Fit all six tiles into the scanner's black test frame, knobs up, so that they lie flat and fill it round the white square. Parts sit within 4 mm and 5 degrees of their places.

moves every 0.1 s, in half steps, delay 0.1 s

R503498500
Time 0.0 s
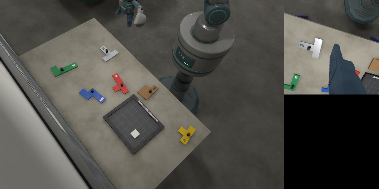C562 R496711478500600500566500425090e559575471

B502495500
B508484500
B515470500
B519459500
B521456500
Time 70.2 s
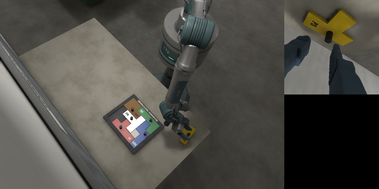C562 R587760329560578484529498596040e560626384

R514520498
R512516498
R510514499
R508512499
R508508499
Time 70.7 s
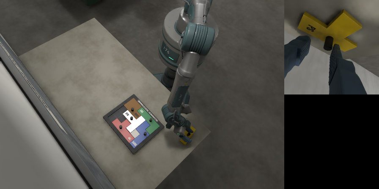C562 R590766328560578484529498596040e562631382

hold
hold
hold
R499498504500502500460
hold
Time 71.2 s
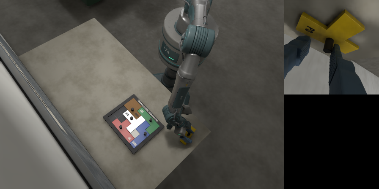C562 R591767328560578483529498596040e563632381

hold
R501496502
hold
hold
R501492502
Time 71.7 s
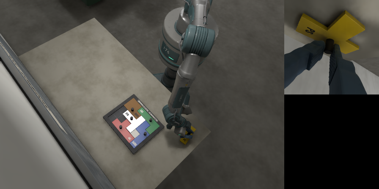C562 R591767328560578483529498596014e563632381

R501482502
R501470504
R501456504
R501450502
R499450503
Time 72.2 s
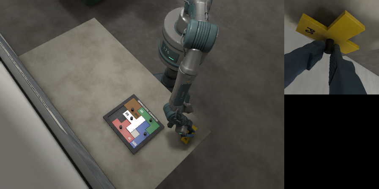C562 R591760328560578483530498595014e563627383

R499464503
R501482502
R501494502
hold
hold
hold
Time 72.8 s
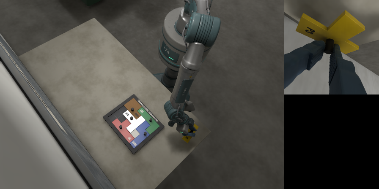C562 R591755328560578483529498596014e564622385

hold
hold
R499496504
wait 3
R492494503500506500500
R482492504500514500500
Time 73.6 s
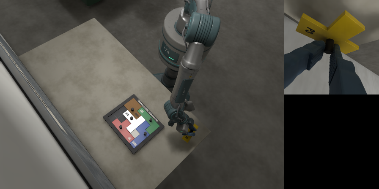C562 R591755328560578483529498596014e564622385

R473490507500522500500
R469488508500528500500
R464486507500532500500
R462488509500534500500
R457488510500536500500
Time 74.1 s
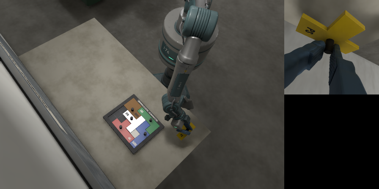C562 R584753329555578471549497587014e560617388

R455488509500538500500
R456488509500538500500
R457488510500536500500
R458488510500536500500
R456490510499538502500
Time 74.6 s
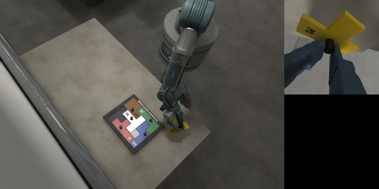C562 R572750331543578454576497565014e556611393

R456490511499538502500
R456490511500536500500
R456492511502536501500
R456492512502538501500
R456492512500538500500
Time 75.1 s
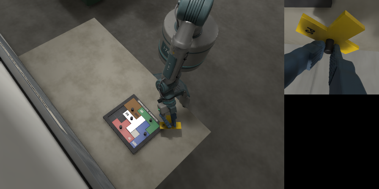C562 R560748333525578442593497536014e555607396

R455492513499538502500
R453494511500538502500
R454494513500538500500
R455494512500538500500
R454494513500538502500
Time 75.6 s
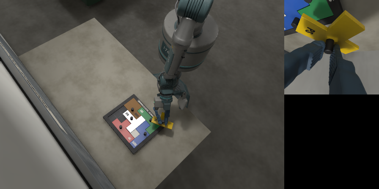C562 R548747336503578438600496501014e555605398

R455496512500538502500
R456496513500536500500
R456496515500536500500
R454496514499538503500
R456496513499538503500
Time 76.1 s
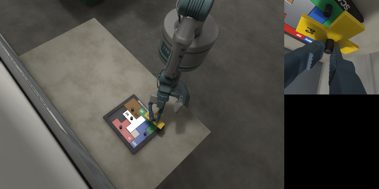C562 R535747339482578440594496467014e555604398

R456496514501538502500
R456498516500538500500
R457498514500538500500
R457498516501538502500
R458498516501538501500
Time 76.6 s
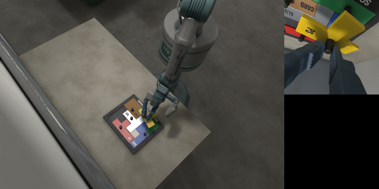C562 R523747342462578450577496436014e556605397

R456498516499538501500
R457498516499538502500
R457498515499538502500
R457500516500536500500
R457500518500536500500
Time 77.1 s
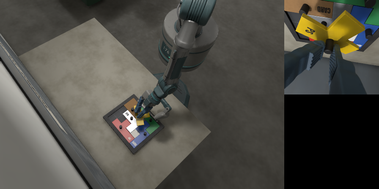C562 R511747346447578466550496413014e556607396

R457500518499538502500
R460500517499538502500
R460500517502538501500
R459502518500538500500
R459502518500538500500
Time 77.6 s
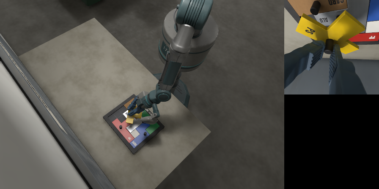C562 R500748350439578486517496402014e554611394

R459504519500536502500
R460504518500536502500
R461504517498538500500
R460504518500538500500
R461508519500536502500
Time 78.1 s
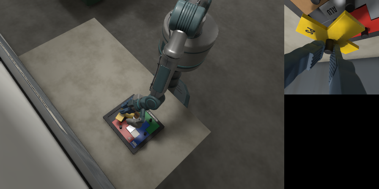C562 R490750353438578506486496401014e549618392

R465516516499532502500
R472528512498526501500
R481538511500518500500
R490540507
R499532503498502501500
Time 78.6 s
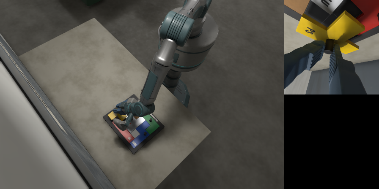C562 R480757357442578525456496410014e543629390

R502516504498500501500
hold
hold
hold
R501500502499500498500
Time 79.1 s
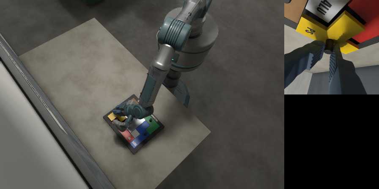C562 R480762357442578525455496411014e542633389

R499502503
R499502503
R499502503
R501504502
R501506502
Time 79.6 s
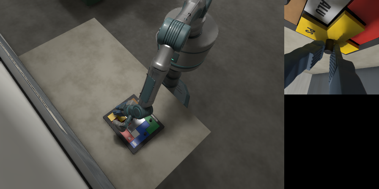C562 R480763357443578525455496411014e542634389

R501506502
R499506503
R499504503
R499504503
hold
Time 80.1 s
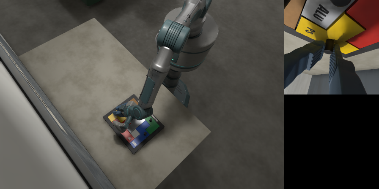C562 R480765357443578525455496411014e542636388

hold
R499500503500500500512
hold
hold
hold
R502496504
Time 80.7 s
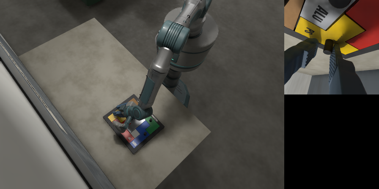C562 R480766357443578525455496411026e541636388

hold
hold
hold
R498478501
R499456498500500500540
R509436500499496498540
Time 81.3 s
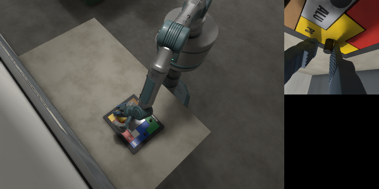C562 R480764357443578525455496411026e542635388

R524428503499490498540
R550436505500478500540
R575452507502468499537
R588462507501464497500
R589468507501464497500
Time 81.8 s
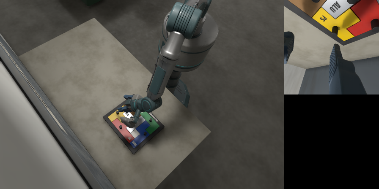C562 R490749357440579516470496405072e549617392

R589472507503464497500
R589474507504462497500
R590472507502462498500
R590474508502464496500
R588476507502466496500
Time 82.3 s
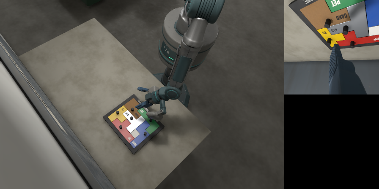C562 R514741358439579495505498400090e564603396

R582480506502466498500
R572482506502470498500
R560486506502476499500
R546488506502482499500
R535492504503486499500
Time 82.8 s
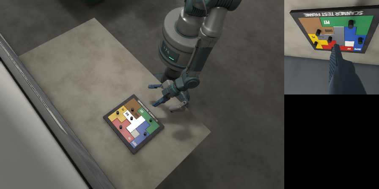C562 R535736359444580480533500406090e576594401

R518494503501492498500
hold
hold
hold
hold
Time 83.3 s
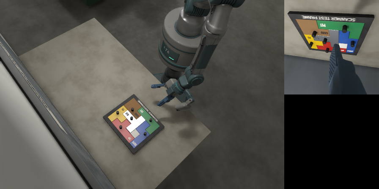C562 R540736359446581477540500408090e578593402

hold
hold
hold
hold
hold
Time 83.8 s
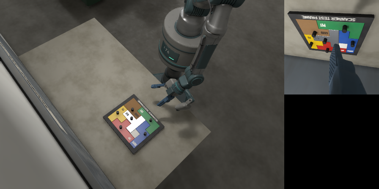C562 R540736359446581477540500408090e578593402

hold
hold
hold
hold
hold
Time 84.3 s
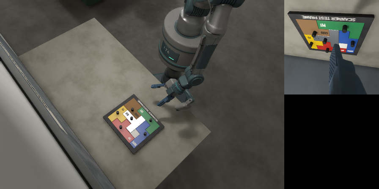C562 R540736359446581477540500408090e578593402

done
